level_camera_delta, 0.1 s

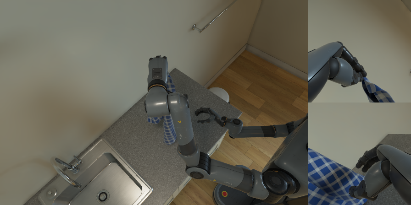R 147 1209 590, -98 14 -15, -15 0 99, 46, tips 17 16 123, 26 78 125, 6 79 125, -15 78 121. L -35 642 542, 0 70 71, 1 71 -70, 0, tips 13 -42 123, 23 -45 123, 6 -50 126, -13 -47 121. Camera 2276, -9 86 50, 99 11 0

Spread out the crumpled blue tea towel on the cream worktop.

R484509500501483500492t500503500i500495500m500495500r500495500 L500501500500500500500t509467483i499516492m500512493r500500500
